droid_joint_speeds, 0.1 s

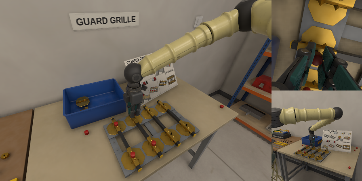R joints 105 80 48 115 80 64 -13, 555 -502 78, 0 0 -100, -76 65 0, 16. Torso joints 750. Base. Camera 374 -73 555, 30 -75 -58, -92 -38 1

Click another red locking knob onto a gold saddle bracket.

[-0.02, -0.02, -0.01, -0.02, -0.01, -0.03, 0.01, 1.00, 0.000, 0.000, 0.000, 0.00]
